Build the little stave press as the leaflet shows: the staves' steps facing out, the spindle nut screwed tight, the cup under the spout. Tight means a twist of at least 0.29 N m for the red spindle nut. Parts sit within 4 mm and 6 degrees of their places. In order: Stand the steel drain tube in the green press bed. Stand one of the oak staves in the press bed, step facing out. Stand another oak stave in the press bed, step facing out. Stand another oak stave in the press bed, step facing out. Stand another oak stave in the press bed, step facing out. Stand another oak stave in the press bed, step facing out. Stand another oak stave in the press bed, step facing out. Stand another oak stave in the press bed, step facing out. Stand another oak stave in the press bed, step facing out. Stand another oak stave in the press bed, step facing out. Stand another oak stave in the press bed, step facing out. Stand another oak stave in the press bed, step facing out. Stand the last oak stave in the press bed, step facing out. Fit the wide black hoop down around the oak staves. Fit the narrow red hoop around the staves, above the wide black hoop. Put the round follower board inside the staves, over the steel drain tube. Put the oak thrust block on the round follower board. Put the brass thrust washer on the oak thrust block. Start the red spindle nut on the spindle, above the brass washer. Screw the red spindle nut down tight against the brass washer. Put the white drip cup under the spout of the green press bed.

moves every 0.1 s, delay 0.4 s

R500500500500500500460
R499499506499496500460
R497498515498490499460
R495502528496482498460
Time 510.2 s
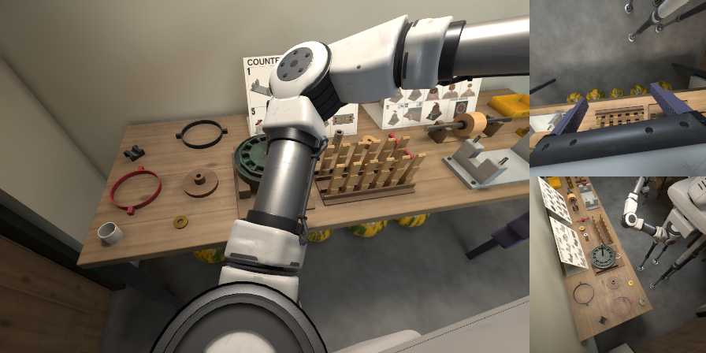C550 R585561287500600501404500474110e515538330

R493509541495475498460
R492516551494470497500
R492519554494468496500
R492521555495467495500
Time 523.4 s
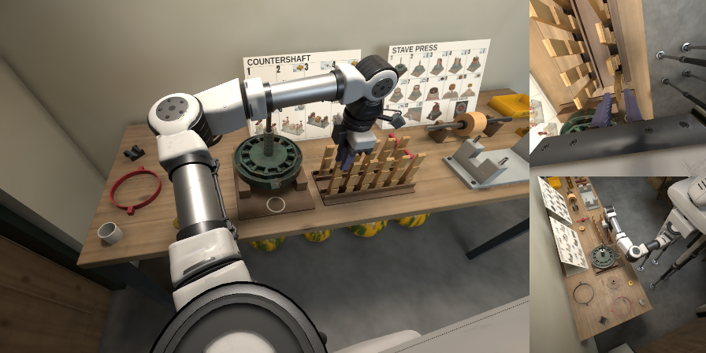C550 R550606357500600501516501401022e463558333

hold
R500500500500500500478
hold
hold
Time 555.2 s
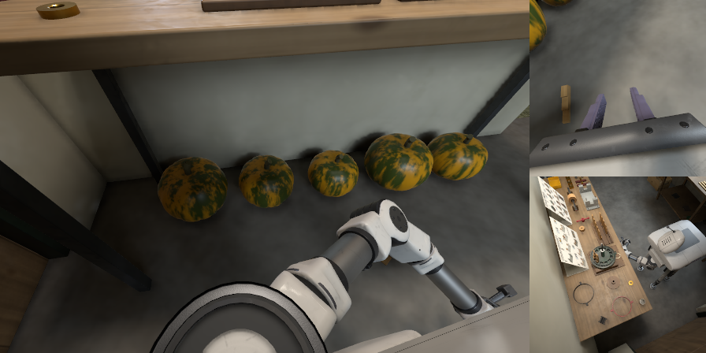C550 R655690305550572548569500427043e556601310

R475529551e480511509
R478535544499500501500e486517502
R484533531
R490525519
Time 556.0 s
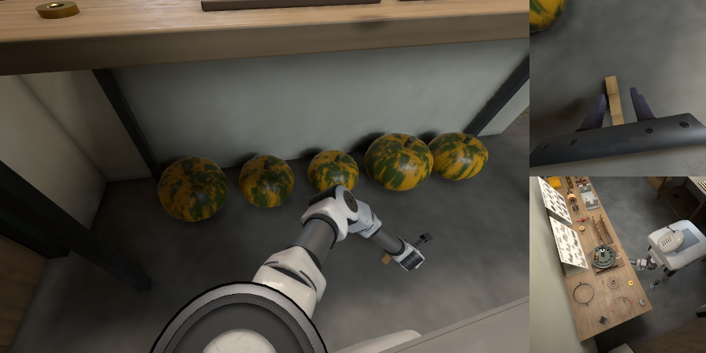C550 R634710347546576545570500428043e538607322

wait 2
Re504496499
Re508492499
R500501501e511489498
R499504500e512491497
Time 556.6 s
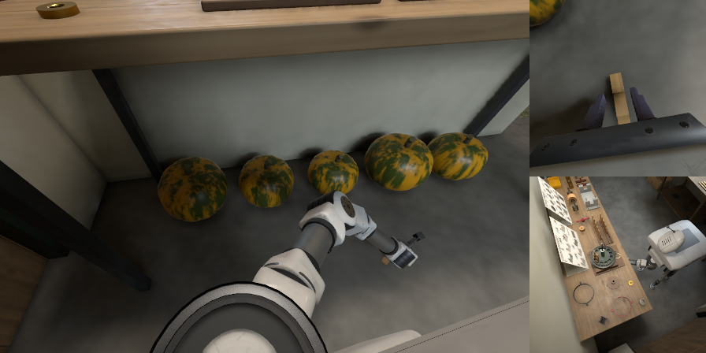C550 R633714349546576545570500428043e538610321

R500508501e511496494
R500513500499501501500
R500515500
R500515500
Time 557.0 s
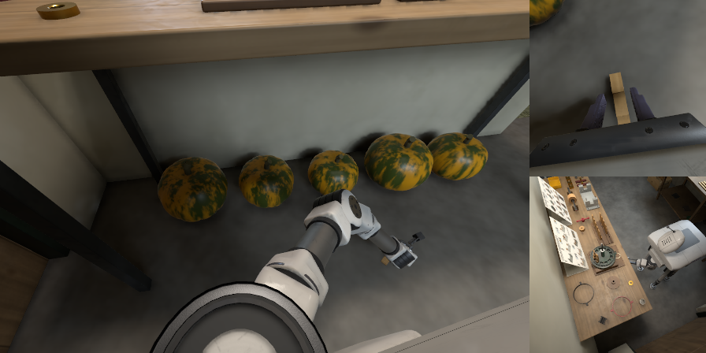C550 R633714349547576545570500428043e541608320

R499514500e505509491
R500509500e506504493
R500504500
hold
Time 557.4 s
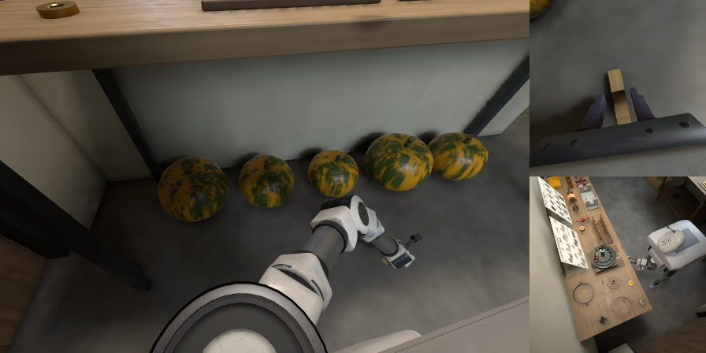C550 R633718349546577545569500428043e544608318

R500500500500500500460
R500500499500500500460
R500500499500500500460
R500500500500500500466
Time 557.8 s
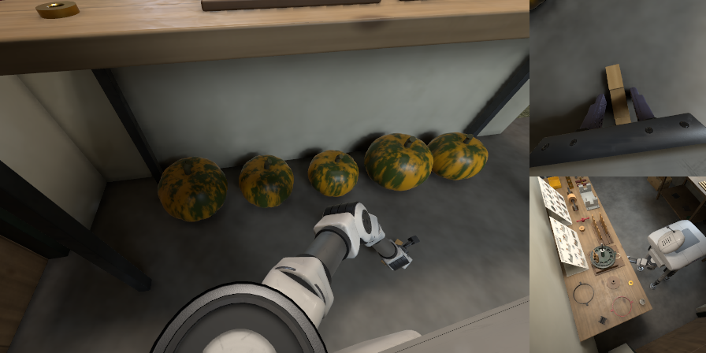C550 R633722349546577545569500428043e546611315

hold
hold
hold
hold
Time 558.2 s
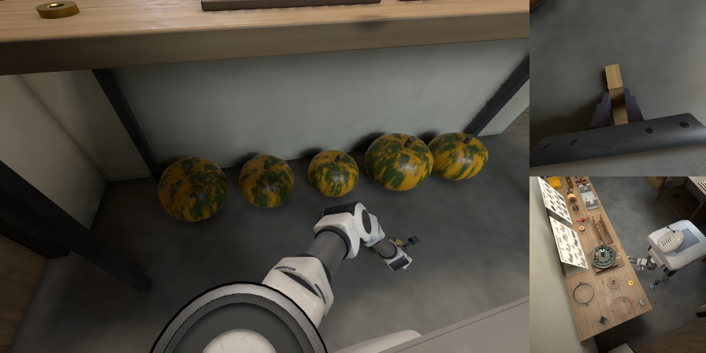C550 R633722349546577544569500428023e546611315

R500490500e495494507
R500479500e488489514
R502471499e484488517
R504470495e487487515
R506471489e493484512
R509474483e500484507
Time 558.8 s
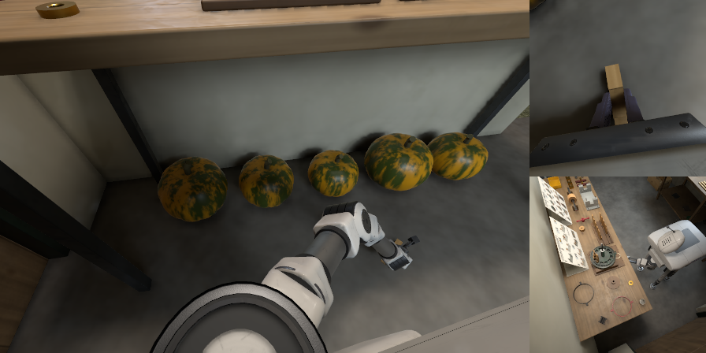C550 R633721349546577544569500428023e545610316

R513478474e509486500
R518479466e514488495
R521479457e519490491
R523478453e522491488
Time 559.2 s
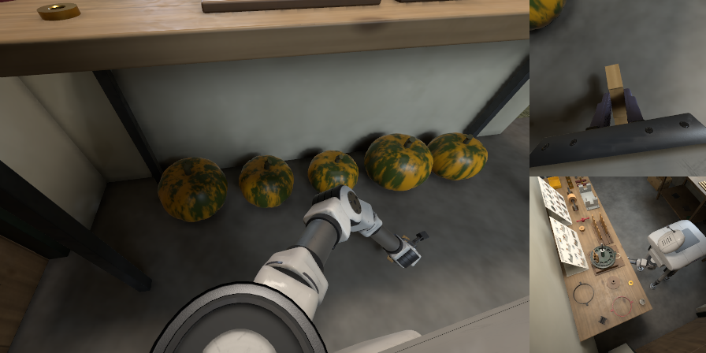C550 R634710347546577544569500428023e540605322

R524477451e524490485
R524478451e524491483
R525477450e524493481
R524477451e525493479
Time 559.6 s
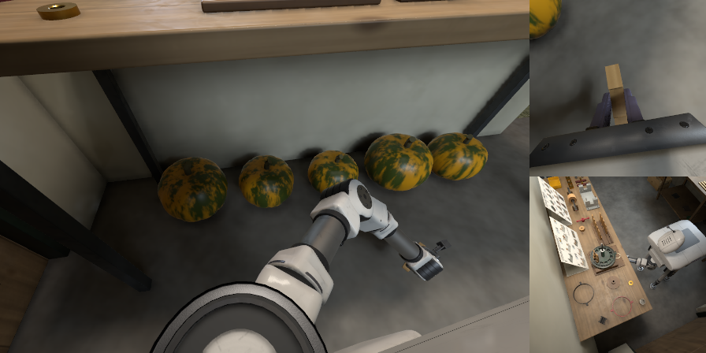C550 R641701333546577544569500428023e545599321

R523478452e525493477
R522480456e524494476
R518484465
R512488476
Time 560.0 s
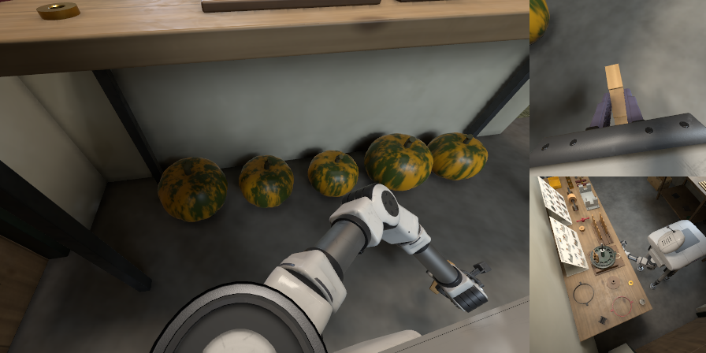C550 R650692315546577544569500428023e555596314

R506494488
hold
hold
hold
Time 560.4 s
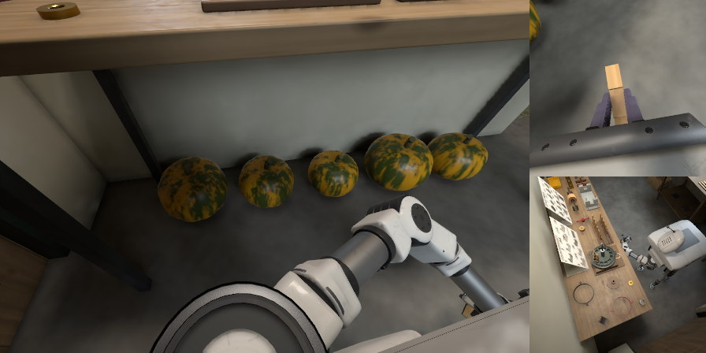C550 R659683296546577544569500428023e564593305

hold
hold
R500499500
R500496500e501495499
R500491500e501491499
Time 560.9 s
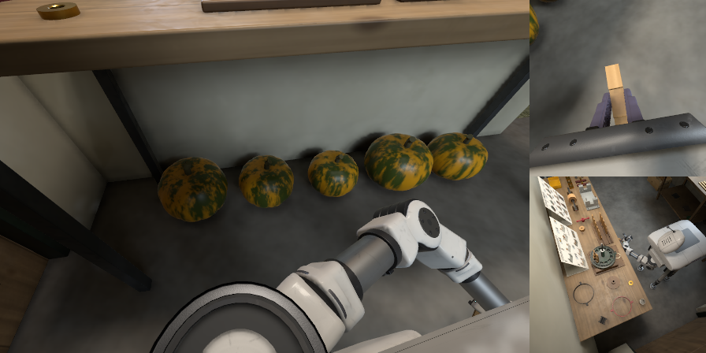C550 R662681291546577544569500428023e565593303

R500487500e500488500
R500486500e500486500
R500482500e501482499
R500479500e501478499
R500476500e500476500
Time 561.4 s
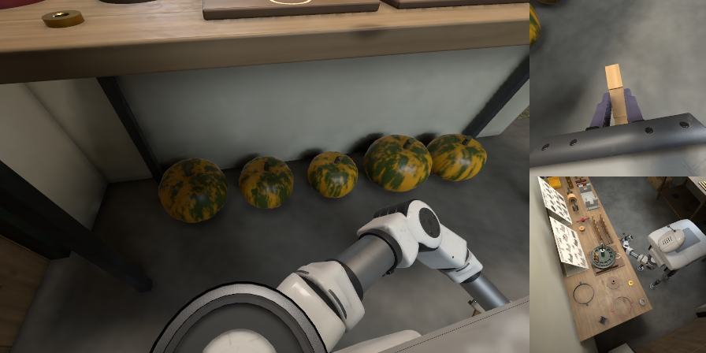C550 R662681291546577544569500428023e565593303

R500474500e500475501
R500471500e500475502
R500475500e500477501
R500479500e500479500
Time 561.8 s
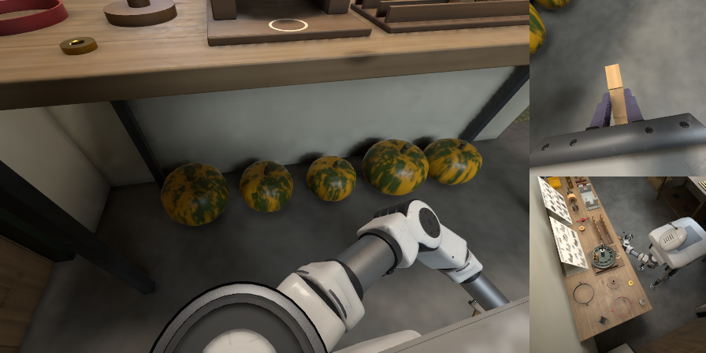C550 R662681291546577544569500428023e566594303

R500480500e500480499
R500478500e500478500
R500478500e500478500
R499479500e500478500
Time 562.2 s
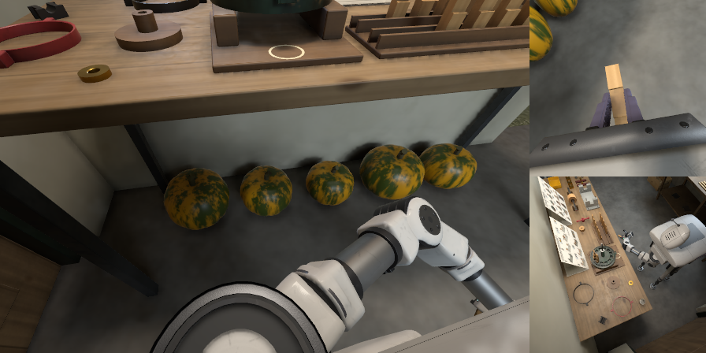C550 R662679291546577544569500428023e565591304

R499478500e500478500
R500476500e500477500
R500476500e501477500
R500479500e501479499
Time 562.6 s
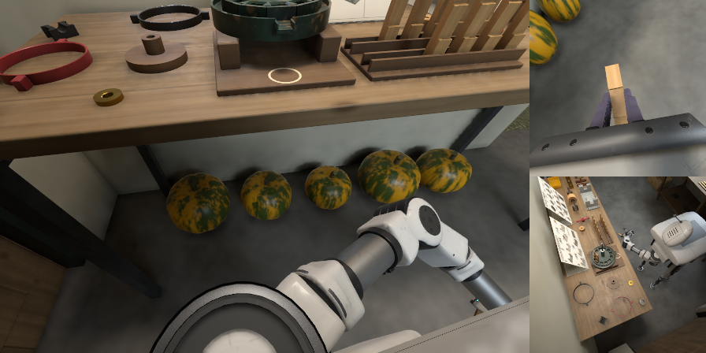C550 R662680291546577544569500428023e565593304

R500479500e500479499
R500477500e500477499
R500475500e500476500
R500477500e501477499
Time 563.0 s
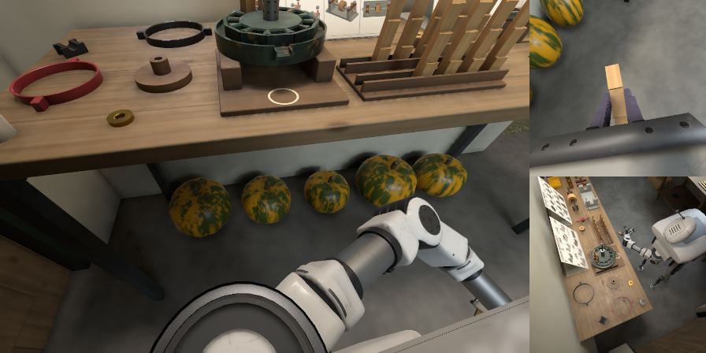C550 R661679291546577544569500428023e565592304

R500477500e501477499
R500476500e501476500
R500478500e500479500
R500479500e500479500
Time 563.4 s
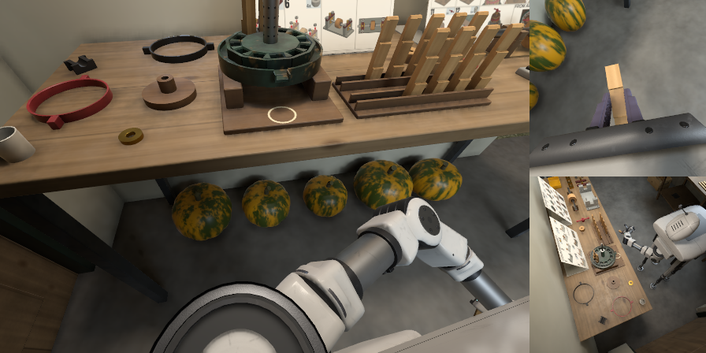C550 R662679291546577544569500428023e565593304

R500479500e500479499
R500478500e501477499
R500476500e500476500
R500475500e500476500
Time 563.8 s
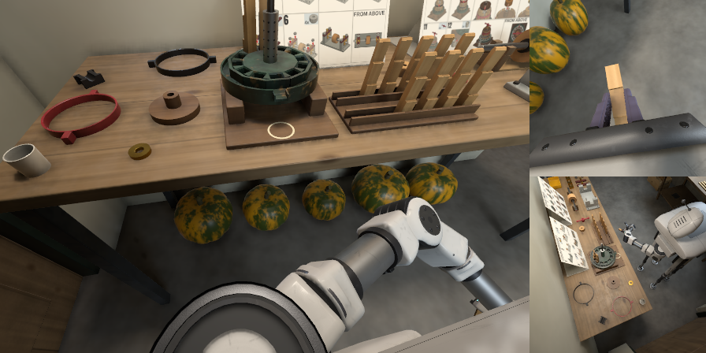C550 R661680291546577544569500428023e565593304

R500476500e500477500
R500476500e500476500
R500477500e500477499
R500476500e500476500
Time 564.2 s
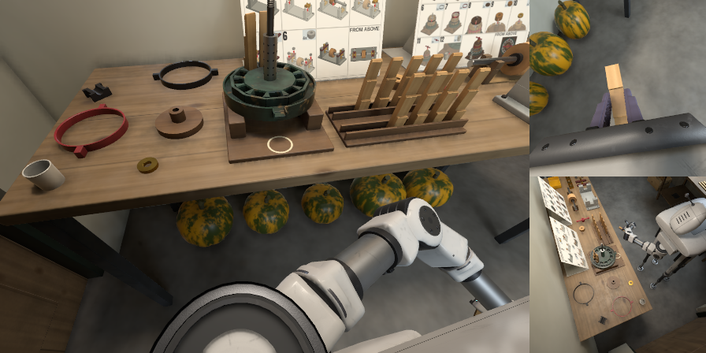C550 R662680291546577544569500428023e565593304

R500476500e500476500
R500476500e500476500
R500477500e500477500
R500477500e500477500
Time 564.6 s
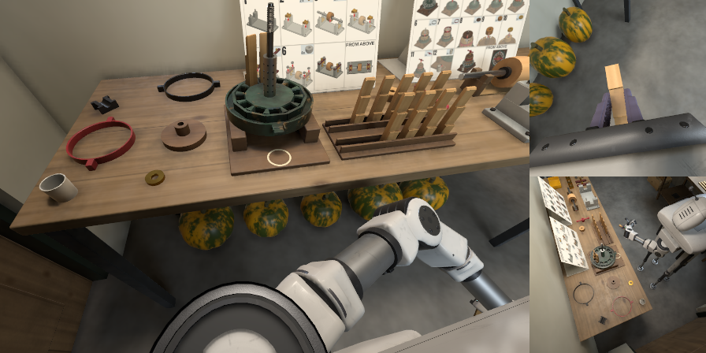C550 R662680291546577544569500428023e565592304

R500477500e500477500
R500478500e500477499
R500481500e501479498
R500484500e501482498
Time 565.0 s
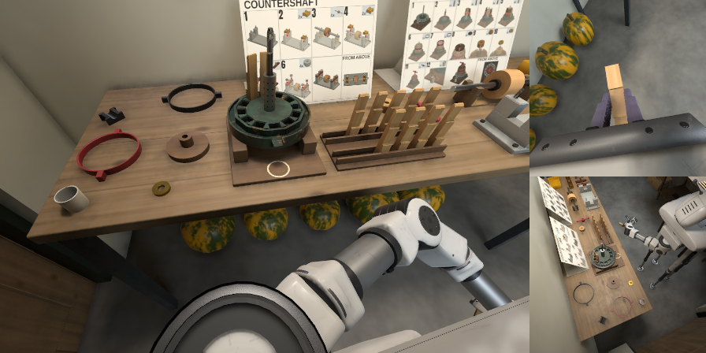C550 R662680291546577544569500428023e565593304

R500488500e500486499
R500491500e500491500
R500494500
hold
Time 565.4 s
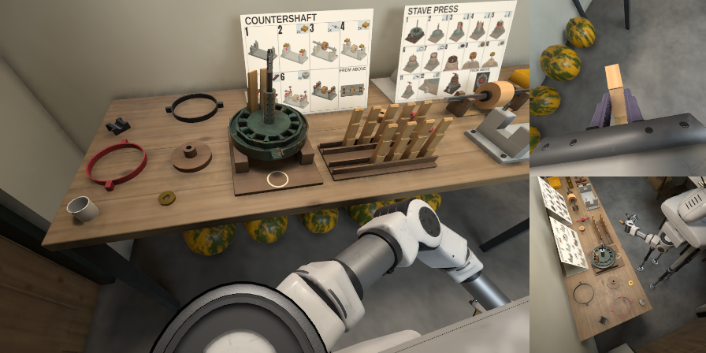C550 R662681291546577544569500428023e565593303

hold
hold
R500498500
R500494500e500493499
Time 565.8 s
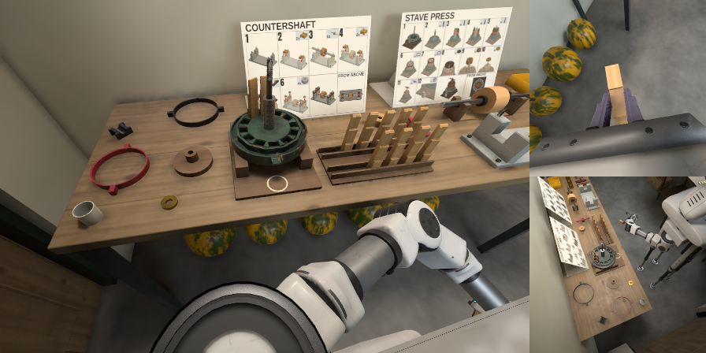C550 R662681291546577544569500428023e566593303

R500486500e500486499
R500478500e501478499
R500474500e500475501
R500469500e500472502
R500472500e500474501
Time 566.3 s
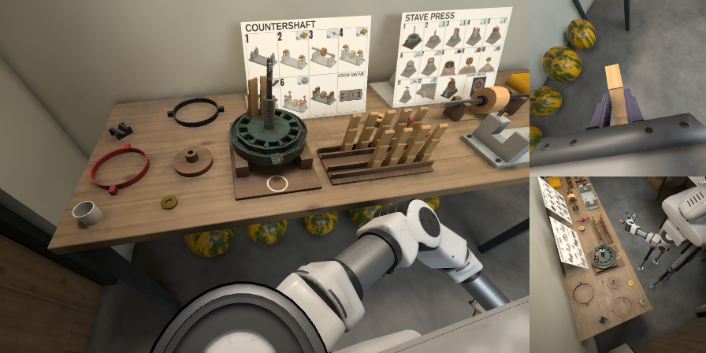C550 R661681291546577544569500428023e565593303

R500474500e500475500
R500477500e500477500
R500478500e500478500
R500481500e500480499
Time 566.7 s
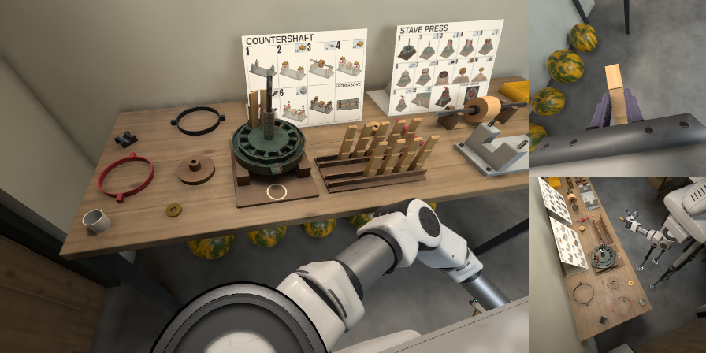C550 R662680291546577544569500428023e565592304

R500486500e501483498
hold
hold
hold
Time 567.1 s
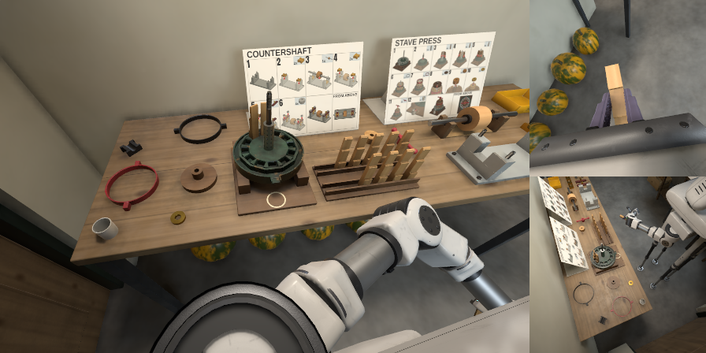C550 R662680291546577544569500428023e565592304

hold
hold
R494488501498505503500
R487475503495511507500
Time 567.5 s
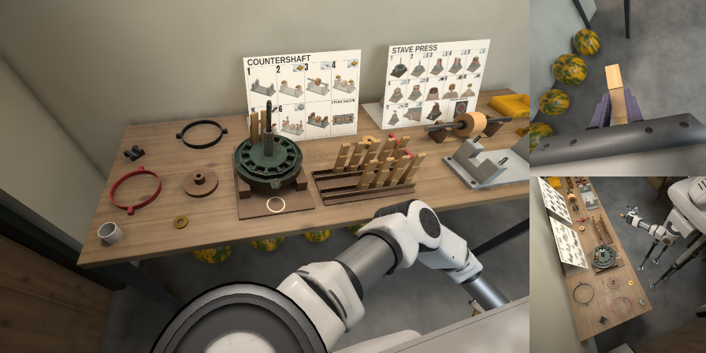C550 R662681291546577544569500428023e566593303

R480460506492517511500
R474450506490522515500
R470443508490525518500
R468442509491526520500
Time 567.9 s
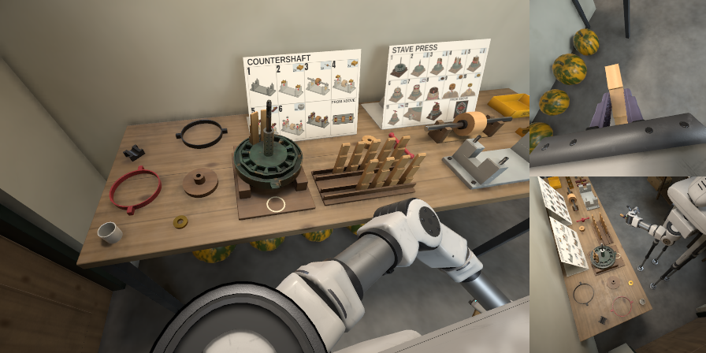C550 R661680291546578542568500426023e565591305

R466444510492526521500
R463445513494527521500
R459448516497528522500
R456452520499529523500
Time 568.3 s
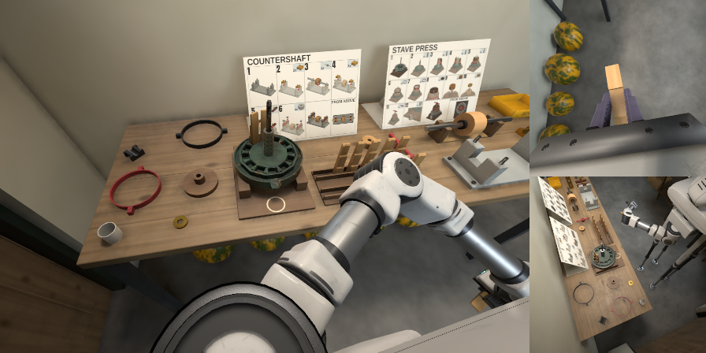C550 R651661294539590520544501410023e553574319

R454457523501529523500
R452460526503529522500
R450465530506529521500
R449468533508530520500
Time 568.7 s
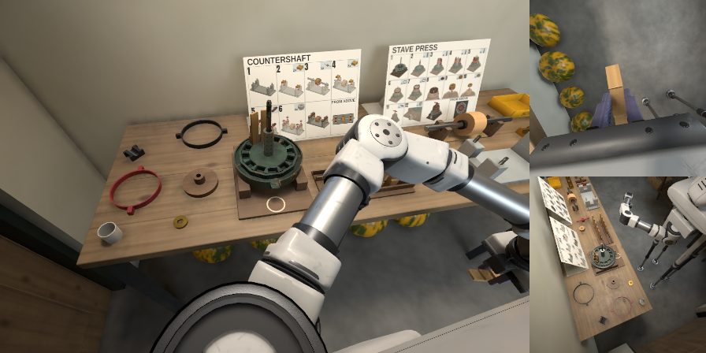C550 R635639299514599502507501400023e544561325

R448473536510530519500
R447476538512530518500
R447478540513530517500
R447478541515530515500
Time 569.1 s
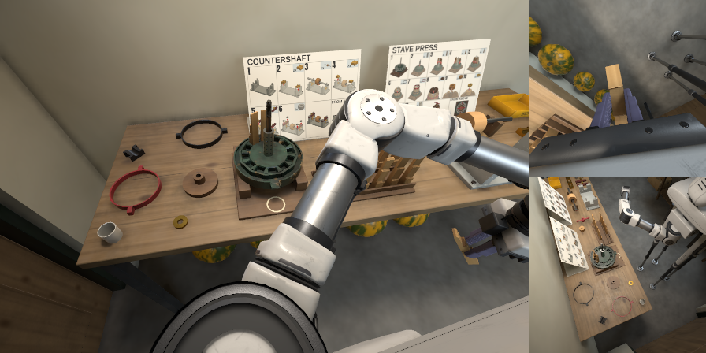C550 R616622309485599506466501406023e538551326

R448479541516529513500e455481507
R448482541517529511500e447493512
R448492541516526508500e441500512
R449503540514523505500e434510512
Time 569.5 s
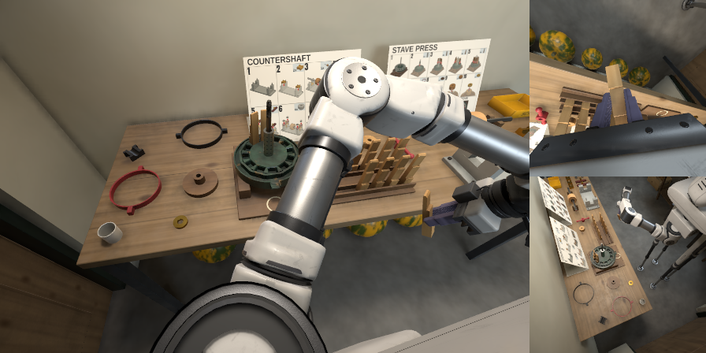C550 R597613322470591528434501425023e527540327

R452516536511518503500e438514508
R457525532508513502500e445519506
R467524524505508501500e458521504
R478517516503505500500e470517502
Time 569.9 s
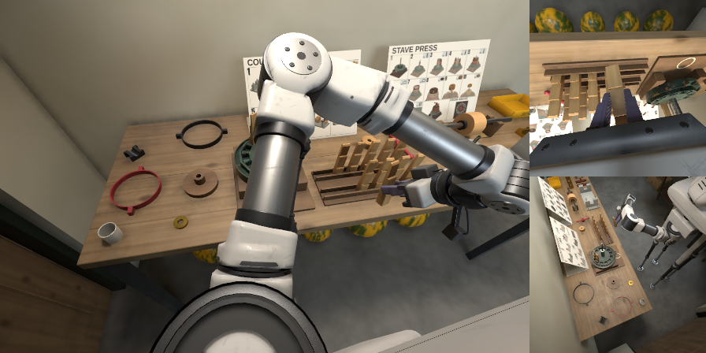C550 R573606341475574562407501463023e506535331

R489509508e485507500
Re495502500
R499500500500500500500
hold
